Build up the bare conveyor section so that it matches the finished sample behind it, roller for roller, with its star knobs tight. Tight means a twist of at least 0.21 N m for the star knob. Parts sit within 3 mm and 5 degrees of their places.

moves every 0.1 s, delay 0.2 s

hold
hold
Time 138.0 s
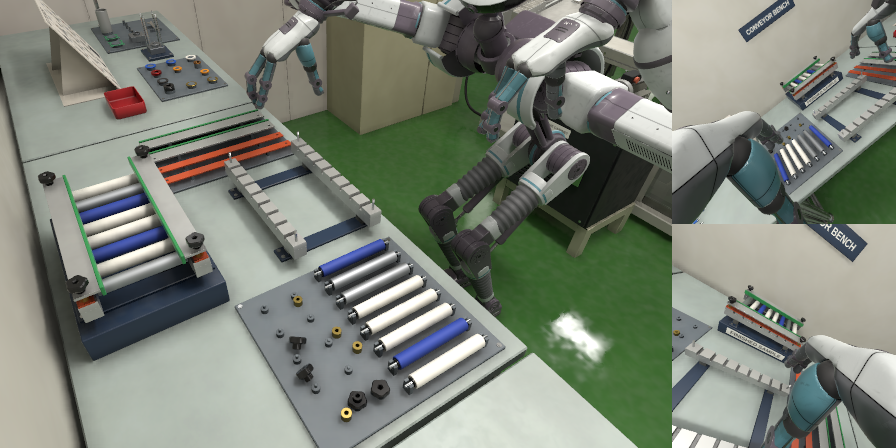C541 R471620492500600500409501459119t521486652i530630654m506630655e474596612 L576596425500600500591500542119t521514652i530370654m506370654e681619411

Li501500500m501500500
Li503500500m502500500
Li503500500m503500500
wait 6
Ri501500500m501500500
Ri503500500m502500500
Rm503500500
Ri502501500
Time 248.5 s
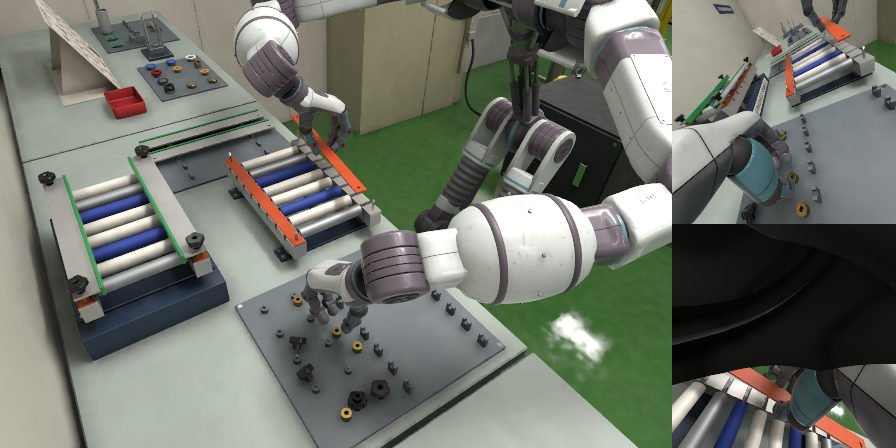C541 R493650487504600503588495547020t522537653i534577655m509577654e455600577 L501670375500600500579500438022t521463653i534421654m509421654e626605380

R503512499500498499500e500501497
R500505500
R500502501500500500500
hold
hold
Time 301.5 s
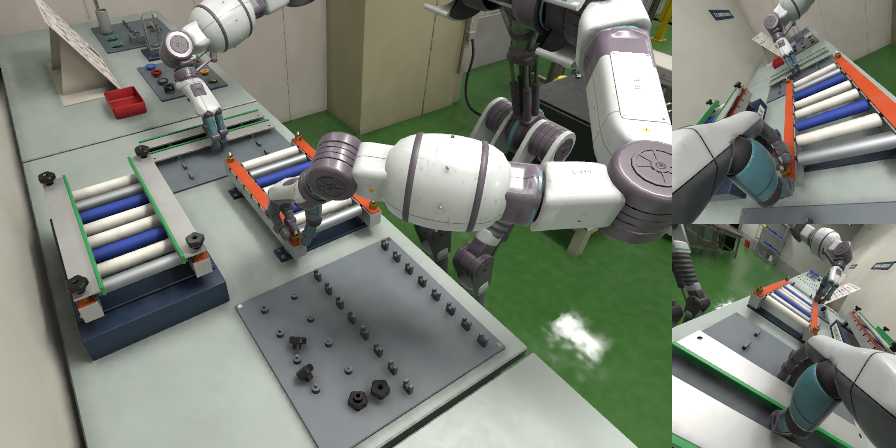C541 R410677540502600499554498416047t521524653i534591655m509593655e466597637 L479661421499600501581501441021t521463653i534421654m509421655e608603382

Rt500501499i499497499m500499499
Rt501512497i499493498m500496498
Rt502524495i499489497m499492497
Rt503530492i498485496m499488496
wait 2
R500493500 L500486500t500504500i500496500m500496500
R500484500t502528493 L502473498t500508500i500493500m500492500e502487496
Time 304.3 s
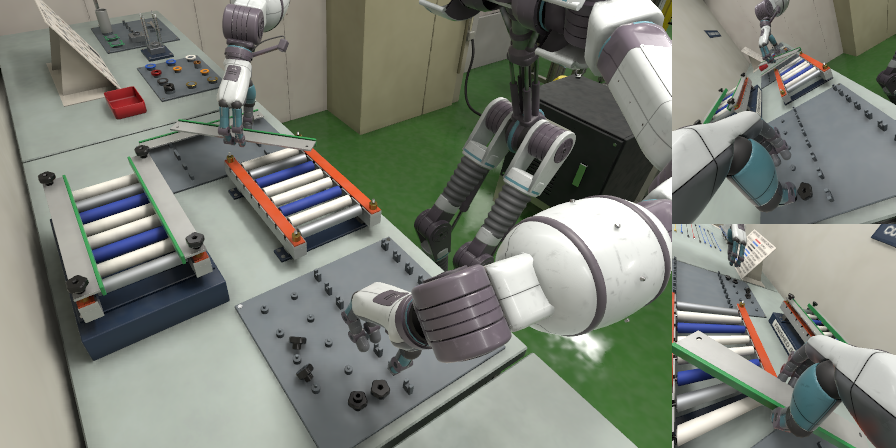C541 R441650498501600499469499405040t521527653i533587655m509588654e464585637 L519656347499600500566501425036t521470653i534414654m509414655e627597379

R518500462500520500500e485508457 L500519501
R516499461500520500500e485507452 L499512501
R515500461500519501500e487509448
R514500461501519501500e488508445 L500503500
R513499463501518501500e491507446
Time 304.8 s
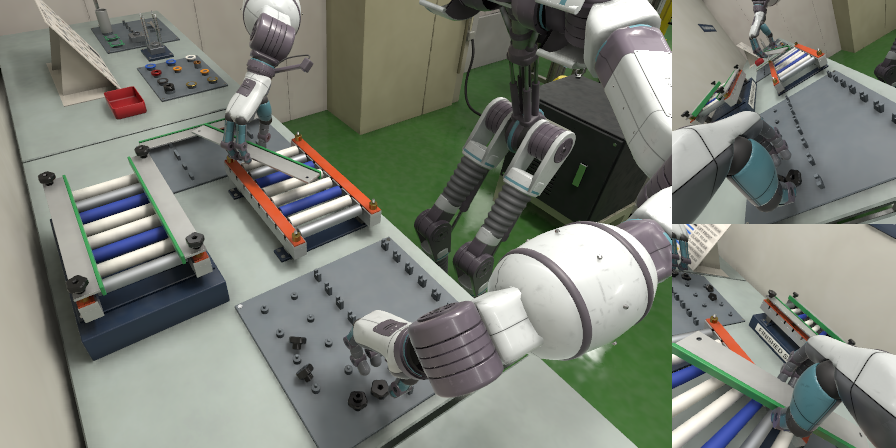C541 R450650479500600498438498422040t521527653i533587655m509588654e457589617 L519668345500600499566500425036t521470653i534414654m509414655e626601380

R512502467501516501500e494507450
R509508475500512501500e497508461
R506514483500508500500
R503515492501505500500
R501510497
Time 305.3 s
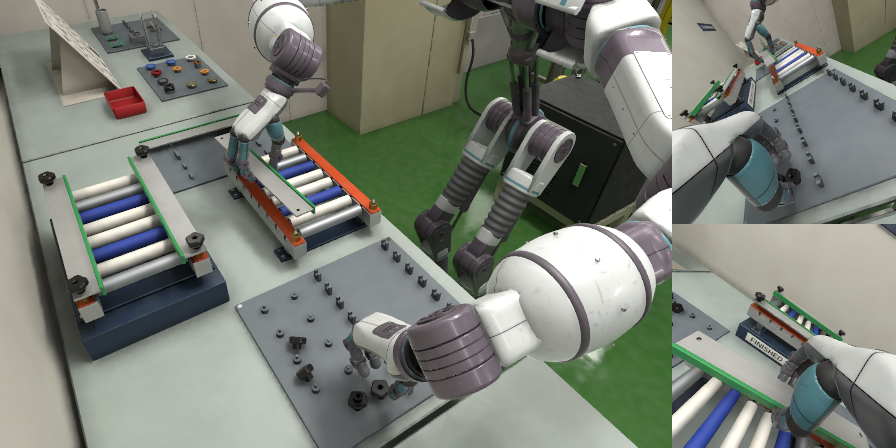C541 R457651462499600498418498443040t521527653i533587655m509588654e454593592 L519669345500600499566499425036t521470653i534414654m509414655e626601380

R501506499
hold
hold
hold
hold
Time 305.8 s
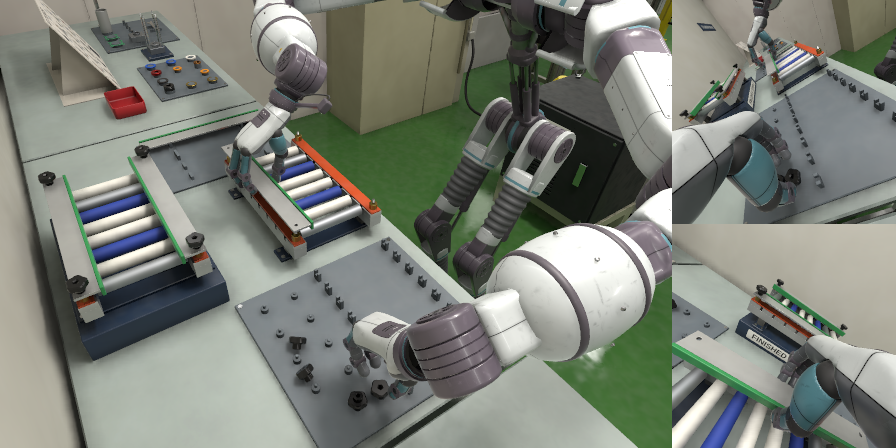C541 R457656460499600499415498447040t521527653i533587655m509588654e454596588 L519669345500600499566499425036t521470653i534414654m509414655e626602380

R499501501
R499503501500501500500
R499504501
R500504500
R500503500
R501503500
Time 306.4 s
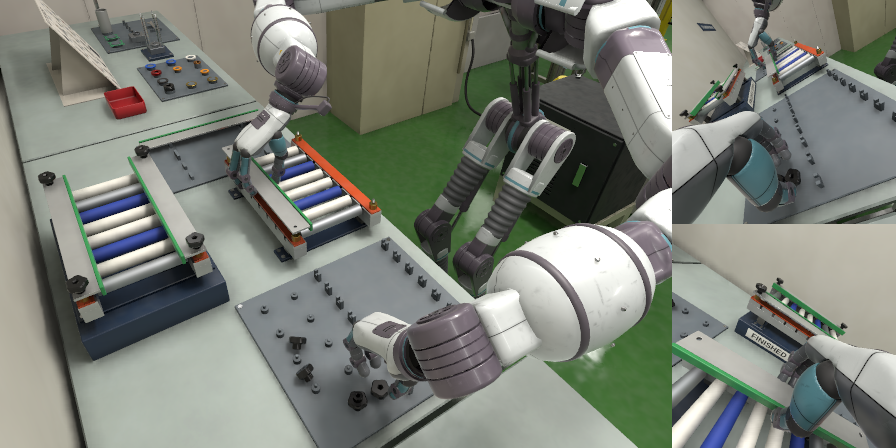C541 R457657460499600499415498447040t521527653i533587655m509588654e454597588 L519669345500600499566499425036t521470653i534414654m509414655e626602380

R500503500
R500503500
hold
hold
hold
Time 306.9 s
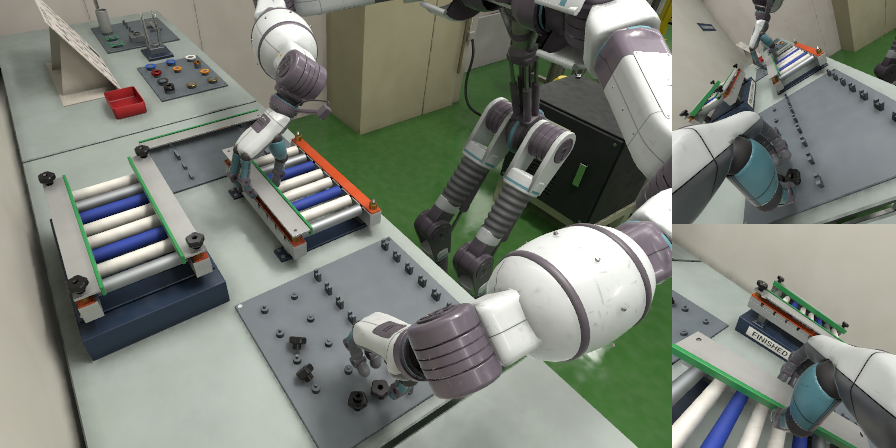C541 R457659460498600499415498447040t521527653i533587655m509588654e454598588 L519669345500600499566499425036t521470653i534414654m509414655e626602380

hold
hold
R500495500
R500491501
R500488501
R500489500
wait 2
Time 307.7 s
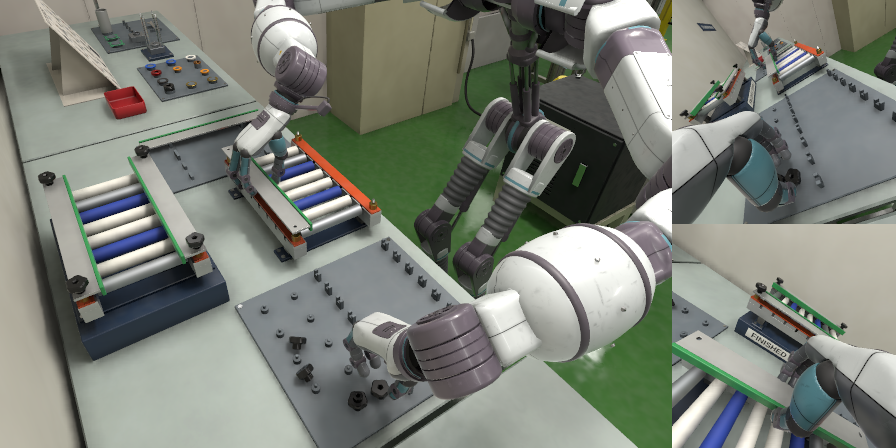C541 R457657460498600499415498447040t521527653i533587655m509588654e454597588 L519669345500600499566499425036t521470653i534414654m509414655e626602380

hold
R500500500
hold
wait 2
R501501500e500497499
R501503501
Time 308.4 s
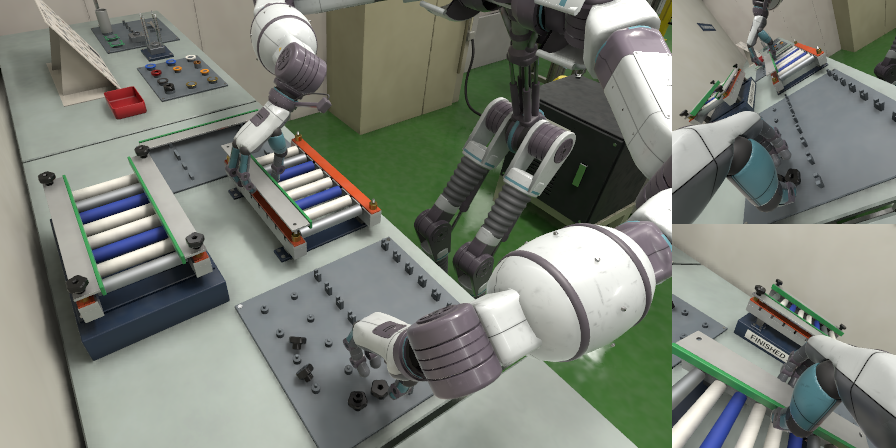C541 R457655460498600499415498447040t521527653i533587655m509588654e454597588 L519669345500600499566499425036t521470653i534414654m509414655e626602380

R500504501
R500504501
R500503500
R500503500
R501503500
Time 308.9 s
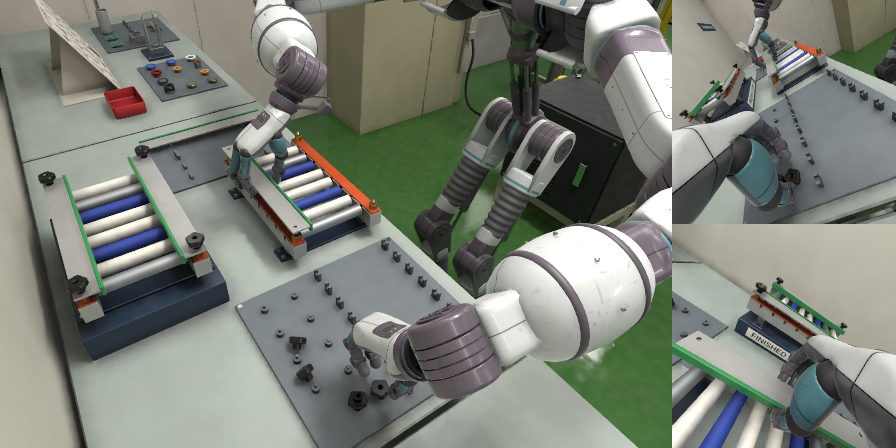C541 R457657460499600499415498447040t521527653i533587655m509588654e454597588 L519669345500600499566499425036t521470653i534414654m509414655e626602380

R501503500
R500502500
R500502500
R500501500
hold
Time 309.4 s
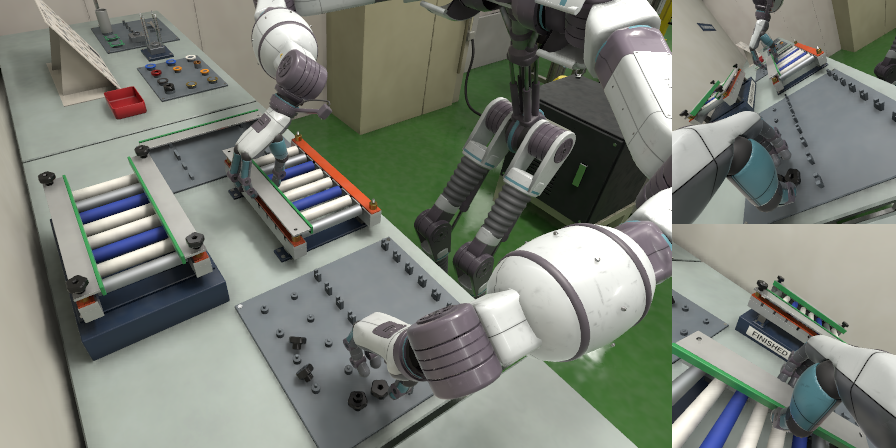C541 R457659460498600499415498447040t521527653i533587655m509588654e454598588 L519669345500600499566499425036t521470653i534414654m509414655e626601380

hold
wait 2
R500502500
R500505500t503521496i499489498m500491498
R500505500t501507499i500496499m500497499
Rt500499500i500501500m500501500
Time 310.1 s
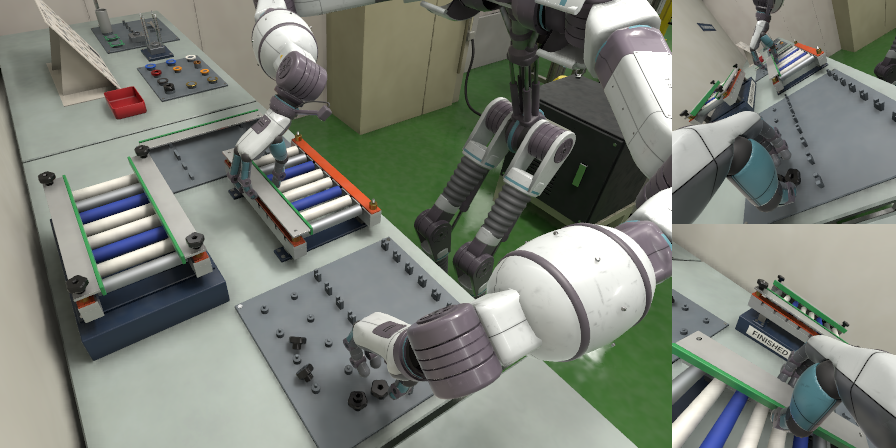C541 R457660460498600499415498447040t521527653i533587655m509588654e454598588 L519669345500600499566499425036t521470653i534414654m509414655e626601380

hold
Ri500501500m500501500
Rt500500499i500501500m500501500
Rt500498500i500503500m500503500
Rt500496500i500504500m500504500
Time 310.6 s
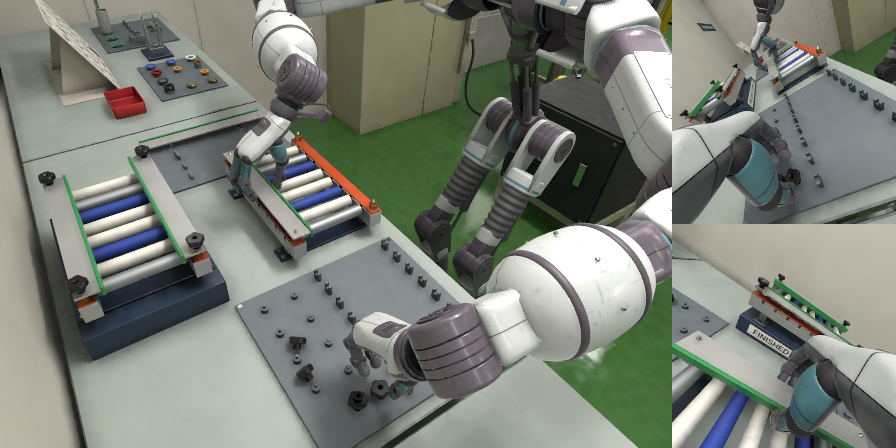C541 R457661460498600499415498447044t521525653i533589655m509590654e455599588 L519669345500600499566499425036t521470653i534414654m509414655e626601380

Rm500502500
Rt500498500
Rt501500500
hold
Rm500501500
Rt500501500
hold
R500498500t500499500i500501500m500501500
R499486502500499500500t500499500
R497475507500497500500e498485509
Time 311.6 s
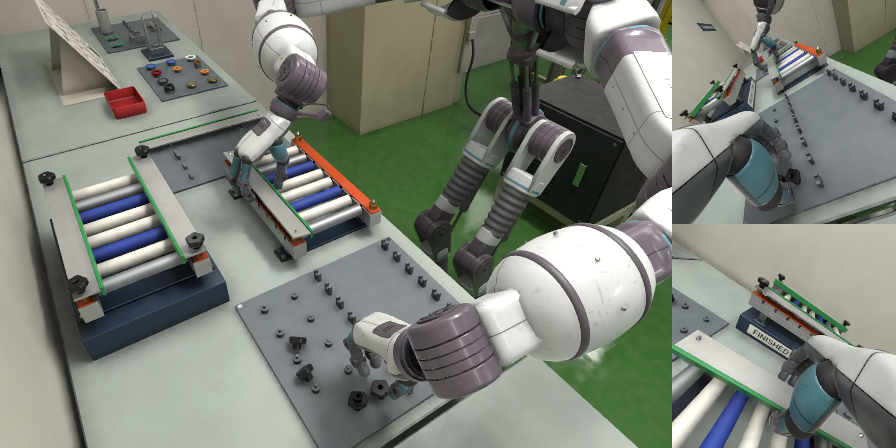C541 R457661460499600499415498447051t521522653i533593655m509594654e455599588 L519669345500600499566499425036t521470653i534414654m509414655e626601380

R489479520500491500500e499482529
R481492533500485500500e503486548
R476500541500482499500e507490558
R475500542500481499500e510490558
R475501542500481499500e512490556
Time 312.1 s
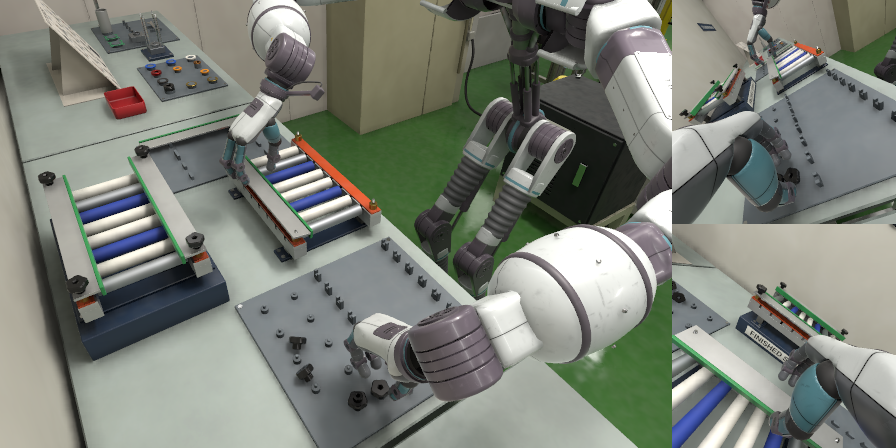C541 R452654469498600499424498435053t521521653i534594655m509595654e454593599 L519669345500600499566500425036t521470653i534414654m509414655e626602380

R475501541500481500500e514491553
R475500541500481500500e515490548
R475500542499481499500e515488542
R475501542499481499500e515491538
R475501542500481499500e514493532
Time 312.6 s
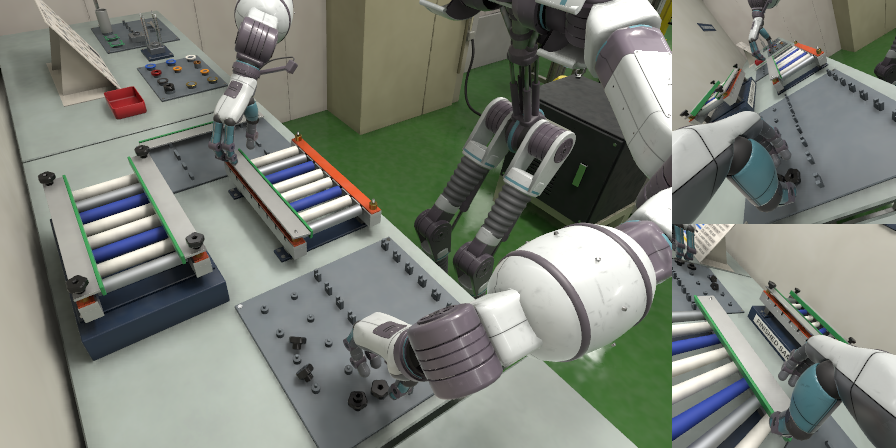C541 R439654490499600499450499413053t521521653i533594655m509595654e460588626 L519669345500600499566499425036t521470653i534414654m509414655e626601380

R476500541500481499500
R475500541500481499500
R475501541500481499500
R475501541500481499500
R476501541500481499500
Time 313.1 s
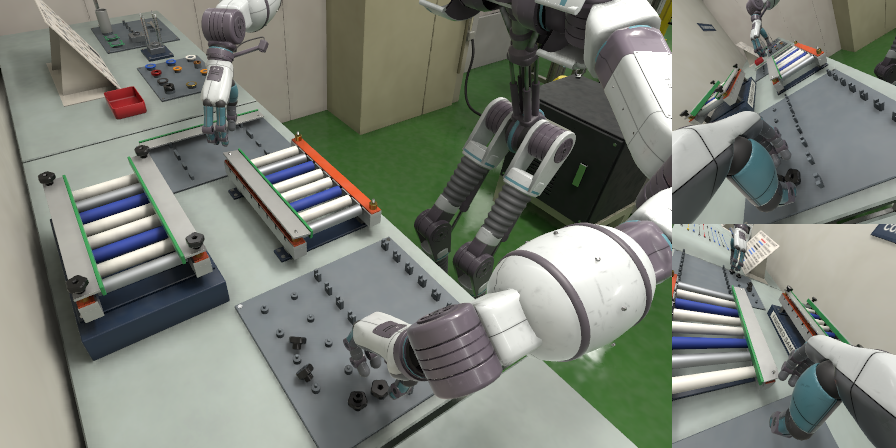C541 R427654511500600498483498402053t521521653i533594655m509595654e467585642 L519669345500600499566499425036t521470653i534414654m509414655e626601380

R476501541501481499500e504501506
R476501541501481500500e501500502
R476501540501480500500e500502499
R476502541501480499500e498504496
R476501540501481499500e496503493
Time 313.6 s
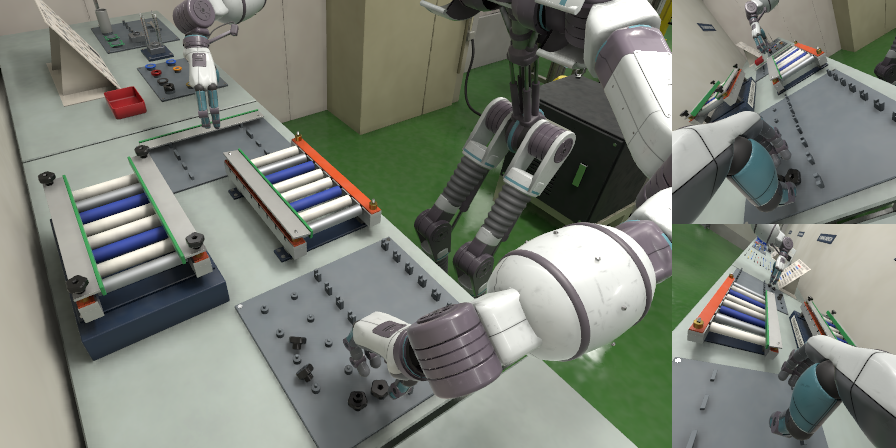C541 R414654532500600498517498401053t521521653i533594655m509595654e470586648 L519669345500600499566499425036t521470653i534414654m509414655e626601380

R476504541501481499500e494503490
R477506538501482499500e493503487
R482518530502486499500
R488530520502490500500
R494534511
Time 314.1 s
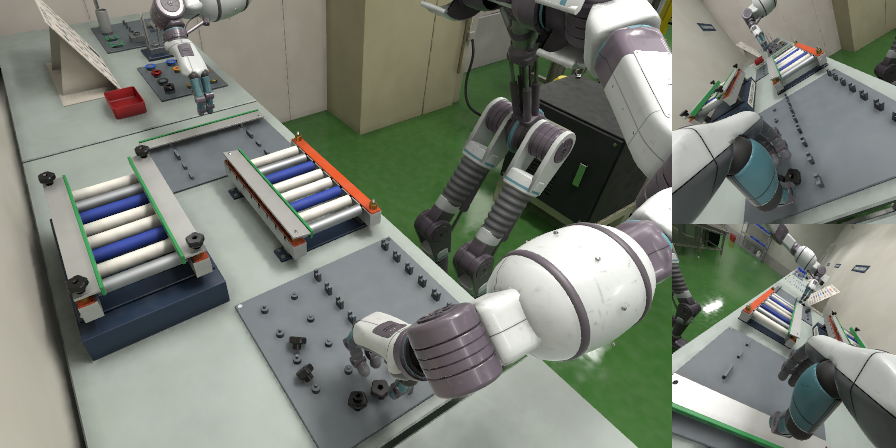C541 R402655552502600497548497412053t521521653i533594655m509595654e469587645 L519668345500600499566499425036t521470653i534414654m509414655e626601380

R498529504501498500500
R500520501
R500513500
R500506499
hold
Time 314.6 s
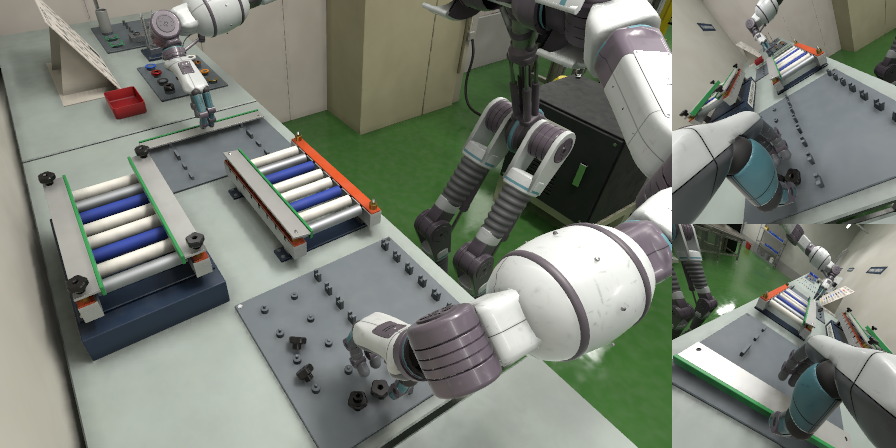C541 R399669556502600499554497416053t521521653i533594655m509595654e467593640 L519669345500600499566499425036t521470653i534414654m509414655e626601380

R500500500
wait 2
R500506500
R500512500501500500500
R500515500e498501497
R500512500
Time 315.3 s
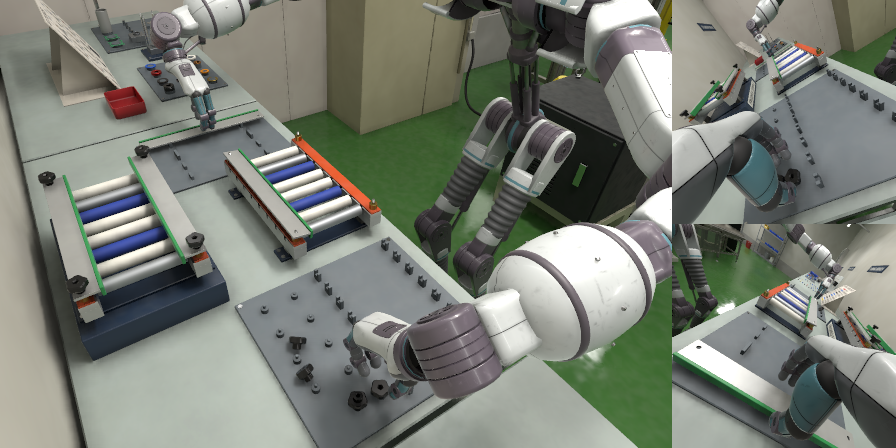C541 R399671555502600499554498416053t521521653i533594655m509595654e467594640 L519669345500600499566499425036t521470653i534414654m509414655e626601380

R500509500
R500506500
hold
hold
R500500500t500502500i500498500m500499500
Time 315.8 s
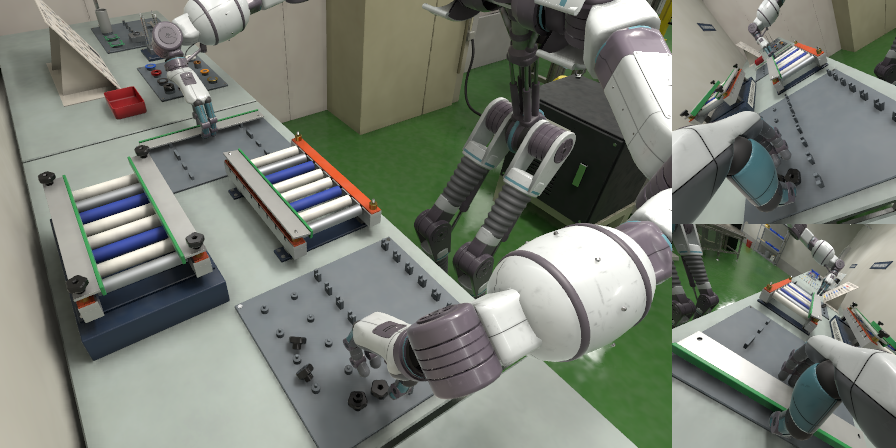C541 R399677555502600500554499416053t521521653i533594655m509595654e466595639 L519668345500600499566499425036t521470653i534414654m509414655e626602379

Rt500505500i500495500m500496500
Ri500495500
Rt500504500i500495500m500496500
Rt500504500i500494500m500496500
Rt500499500i500499500m500496500
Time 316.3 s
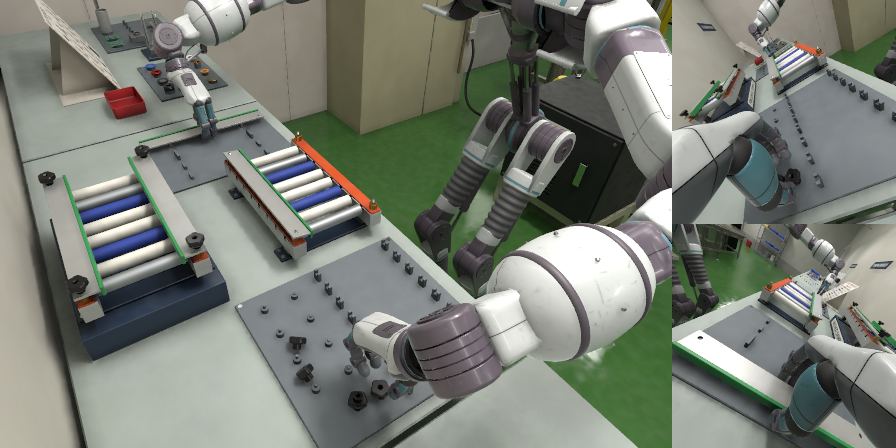C541 R400677556502600500554499416044t521525653i534590655m509591654e466595639 L519669345500600499566499425036t521470653i534414654m509414655e626602380

Rt500504499i500497499m500499499
Rt501515497i499492498m500495498
Rt502526494i499487497m500490497
Rt503528493i499486497m499488497
Ri498485496
Rt502527493m499488496
hold
Ri499485497
hold
R500499500
R500493500
R500485500
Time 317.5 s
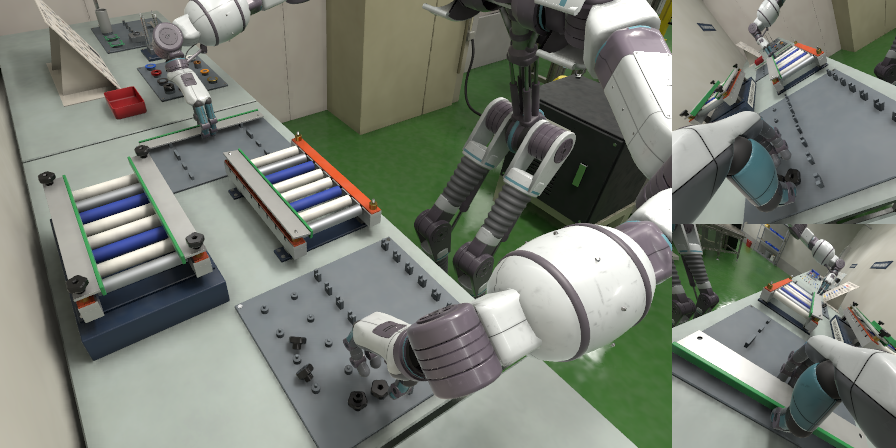C541 R400677556502600500554499416040t521527653i534587655m509588654e466595639 L519669345500600499566499425036t521470653i534414654m509414655e626602380

R500474500
R501465500
R502455499
R504450496500498500500e501481505
R516458488500492500500e499485501
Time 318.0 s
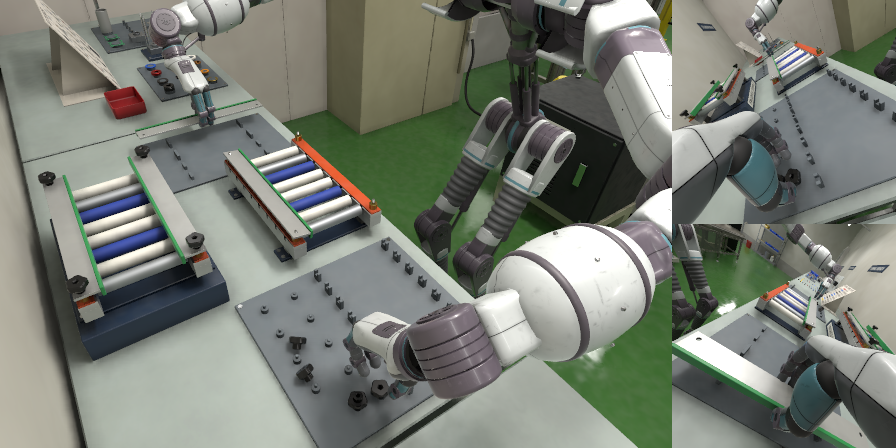C541 R400666555502600500554499416040t521527653i534587655m509588654e467592641 L519669345500600499566499425036t521470653i534414654m509414655e626602380

R528470477500486500500e497491496
R537487471501482499500e495497492
R539493468500481499500e493499488
R540499468500480499500e493502486
R540499468500480500500t504528493e492501484
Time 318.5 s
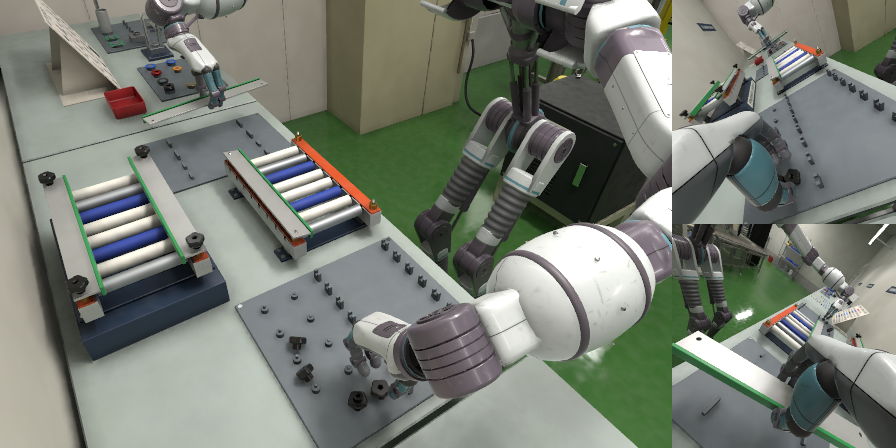C541 R412650547502600500570499428040t521527653i534587655m509588654e466586641 L519669345500600499566499425036t521470653i534414654m509414655e626601380

R541500468500480499500
R541499467500481499500
R541499467500481499500
R540500468500480499500e490502475
R540499468500480499500e489501472
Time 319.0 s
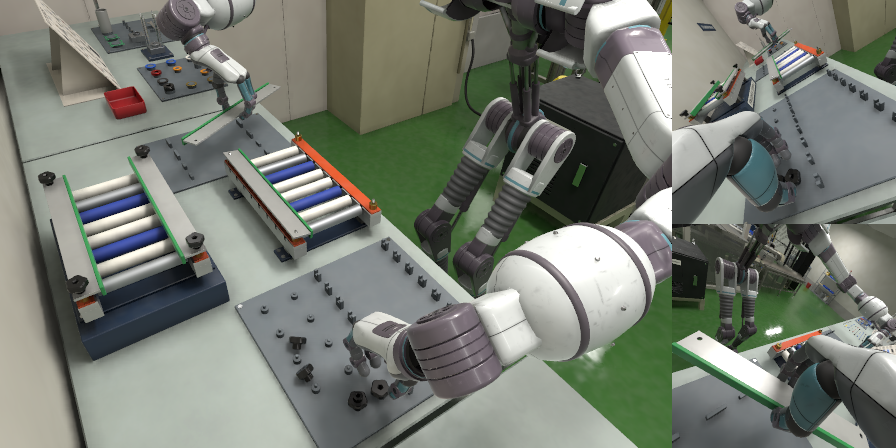C541 R433650530502600501590499457040t522527653i534587655m509588654e462588633 L519669345500600499566499425036t521470653i534414654m509414655e626601380

R540499468500481500500e490503471
R541500468501481500500e490504468
R541499468500480499500e490503465
R541500468500480499500e491504463
R540499468500481500500e492504461
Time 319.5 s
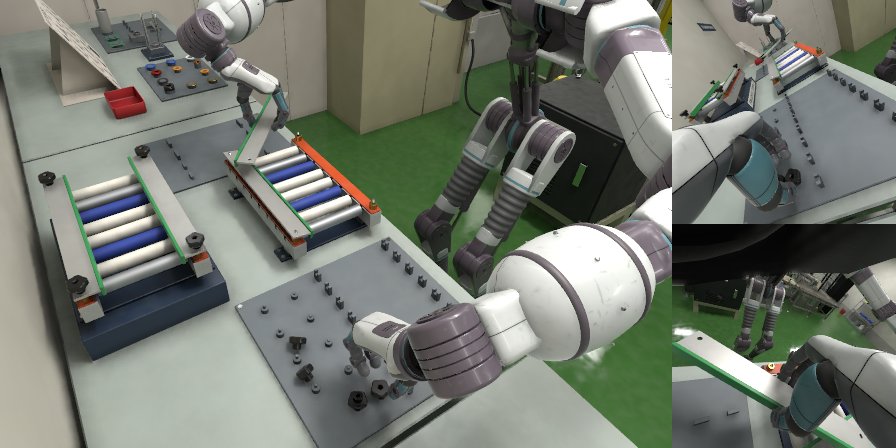C541 R454650514501600502600499491040t522527653i534587655m509588654e458589618 L519669345500600499566499425036t521470653i534414654m509414655e626601380

R540499468500481500500e493503458
R540499469500481499500e494503456
R541499469500480499500e495503454
R540499469500481500500e497503453
R537499471500483500500e499503454
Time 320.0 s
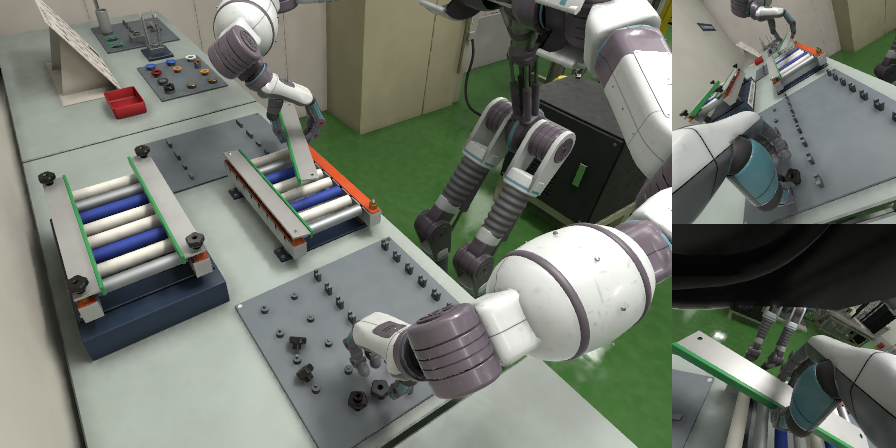C541 R475650498502600502597498526040t522527653i534587655m509588654e454591598 L519669345500600499566499425036t521470653i534414654m509414655e626601380

R533500474500485500500e501503459
R526507481500488500500e502506467
R518513487500491500500e503507477
R509513493
R503510497
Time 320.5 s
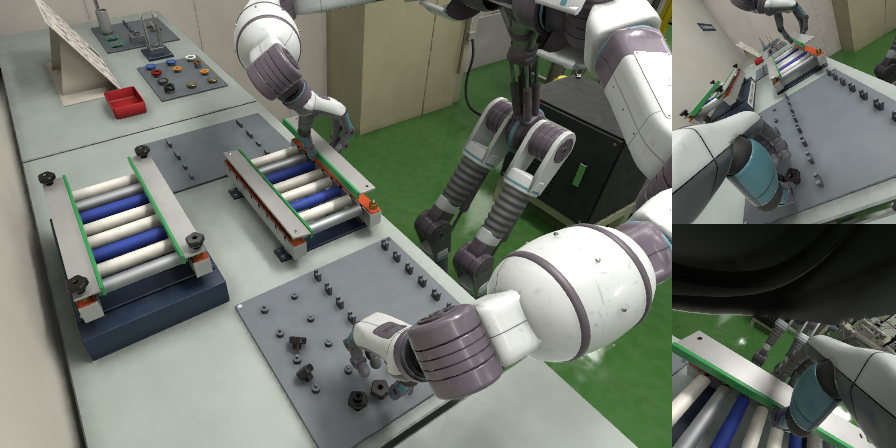C541 R492652486501600503586498551040t522527653i534587655m509588654e454593576 L519669345500600499566499425036t521470653i534414654m509414655e626601380

R500506500
hold
R500499500
hold
R500500500500499500500
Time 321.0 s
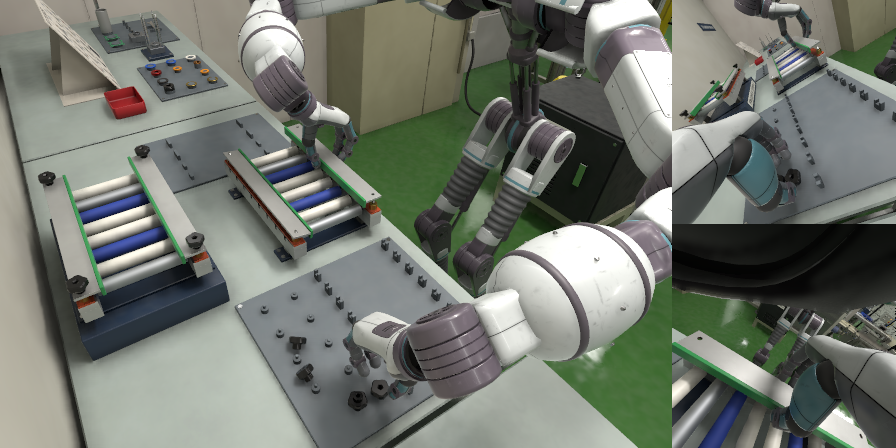C541 R493656485501600503585498553040t522527653i534587655m509588654e455596573 L519669345500600499566499425036t521470653i534414654m509414655e626601380

R500499500
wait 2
R500501500
R501503501
R501504501
R500503500
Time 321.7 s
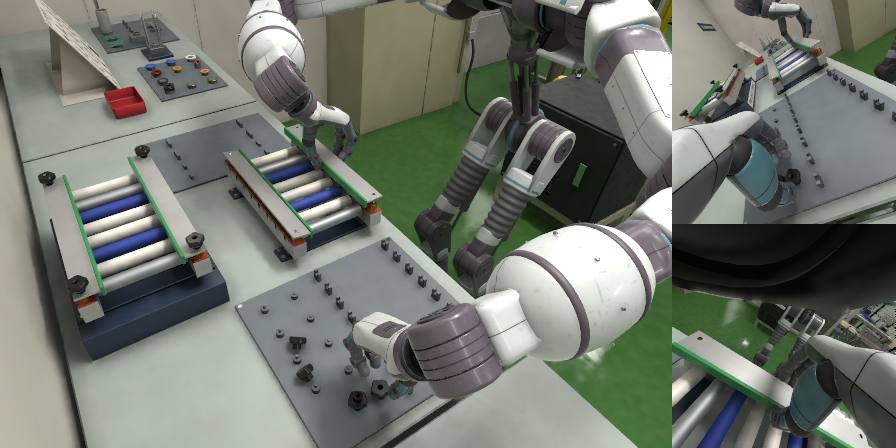C541 R493656485501600503584498554040t522527653i534587655m509588654e455596572 L519669345500600499566499425036t521470653i534414654m509414655e626601380

R500503500
R500503500
R500503500
R500502500
hold
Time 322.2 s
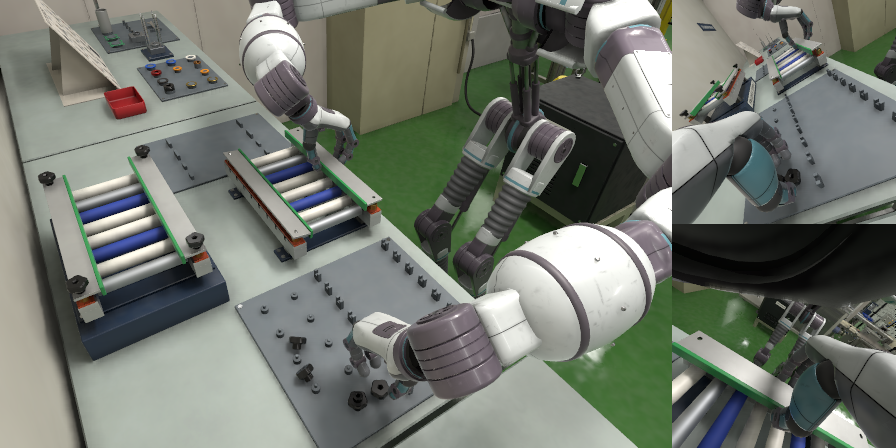C541 R493658485501600503584498554040t522527653i534587655m509588654e455597573 L519669345500600499566499425036t521470653i534414654m509414655e626601380

hold
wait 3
R500503500
R500506500t502521495i498489497m500492498
R500505500t500507499i499496499m500497499
Rt500499500i500501500m500501500
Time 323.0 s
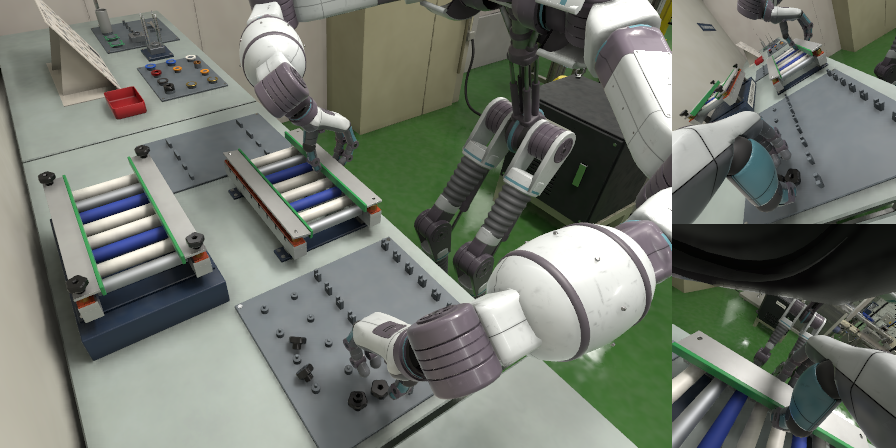C541 R493659485501600503584498554040t522527653i534587655m509588654e455598573 L519669345500600499566499425036t521470653i534414654m509414655e626601380

hold
Rm500501500
Rt500500499i500501500m500501500
Rt500498500i500503500m500503500
Rt500496500i500505500m500504500
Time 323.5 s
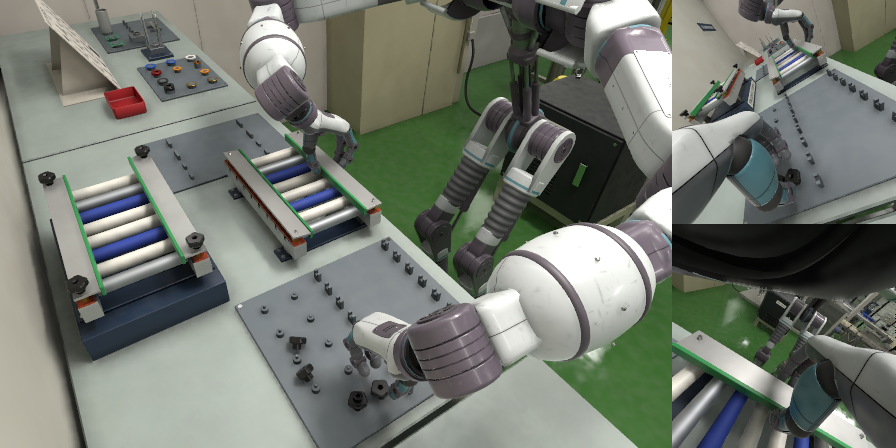C541 R493661485501600503584498554044t521525653i534589655m509590654e455599573 L519669345500600499566499425036t521470653i534414654m509414655e626601380

Ri500503500m500502500
Rt500499500i500502500
hold
Rm500501500
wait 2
L501506500
L501512500501501500500
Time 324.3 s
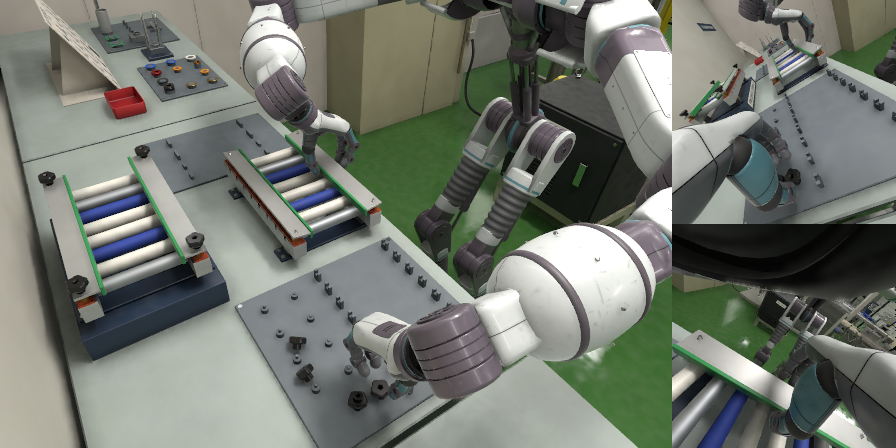C541 R493661485501600503584498554052t521522653i534594655m509594654e455599573 L519669345500600499566499425036t521470653i534414654m509414655e626601380

L501515501
L500512500
L500510500
L500509500
hold
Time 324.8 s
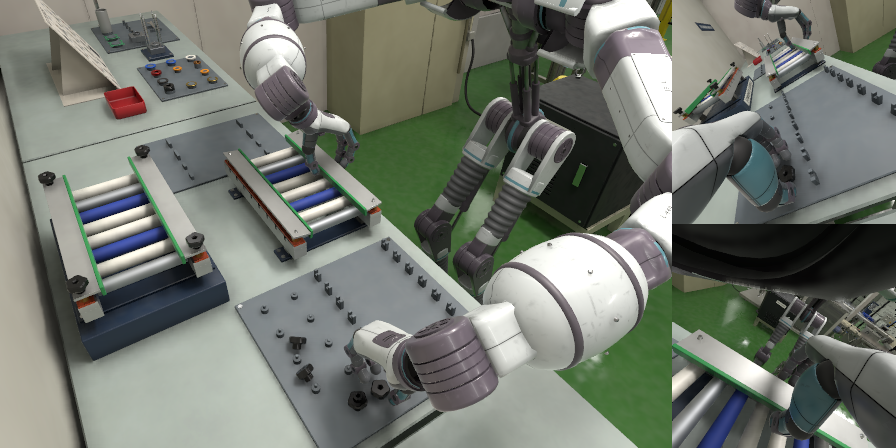C541 R493661485501600503584498554052t521522653i534594655m509594654e455599573 L519674346500600500565500424036t521470653i534414654m509414655e625604380

hold
hold
Lt500497501i500503501m500504500
Lt500496500i500504500m500505500
Lt500495500i500505500m500505500
Lt500495500i500506500m500505500
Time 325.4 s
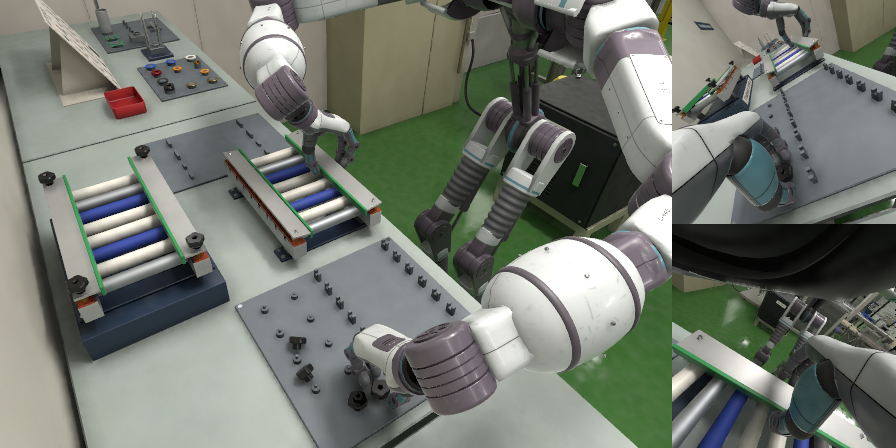C541 R493661485501600503584498554052t521522653i534594655m509594654e455598573 L519676346500600500565500424035t521470653i534414655m509414655e624605381

Li500505500m500506500
Lt500501500i500506500m500500499
Li500506500
L500501500t500494499i499502500m500504499
Lt501484496i499504498m499509498
